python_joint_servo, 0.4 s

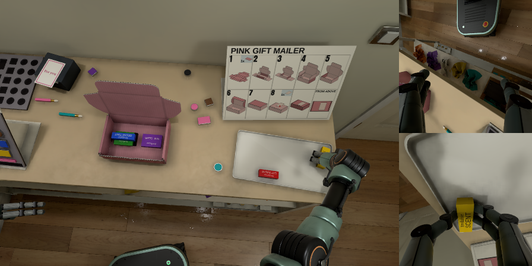R joints 23 58 31 59 -59 -108, 416 -791 25, 27 -17 -95, 53 85 0, 24, tips 0 -21 145, 12 20 146, -12 19 147. L joints 4 29 111 59 -105 -71, 418 241 88, -1 -46 -89, 1 89 -46, 126, tips 0 75 145, 12 -74 147, -12 -74 147. Torso joints 711. Base. Camera 252 -298 1004, 34 -6 -94, -19 -98 0
right.servo_j([0.398, 1.008, 0.546, 1.030, -1.034, -1.886])
right.gripper.move(0.024)
right.move_thumb(0.000, -0.021, 0.145)
right.move_index(0.012, 0.020, 0.146)
right.move_middle(-0.012, 0.019, 0.147)
left.servo_j([0.069, 0.498, 1.936, 1.035, -1.836, -1.241])
left.gripper.move(0.126)
left.move_thumb(0.000, 0.075, 0.145)
left.move_index(0.012, -0.074, 0.147)
left.move_middle(-0.012, -0.074, 0.147)
torso.move(0.711)
base.move(0.000, 0.000, 0.000)

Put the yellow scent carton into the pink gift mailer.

right.servo_j([0.058, 1.222, 1.009, 1.204, -1.104, -1.451])
right.gripper.move(0.009)
right.move_thumb(0.000, -0.013, 0.143)
right.move_index(0.012, 0.015, 0.145)
right.move_middle(-0.012, 0.012, 0.145)
left.servo_j([0.070, 0.497, 1.934, 1.034, -1.837, -1.242])
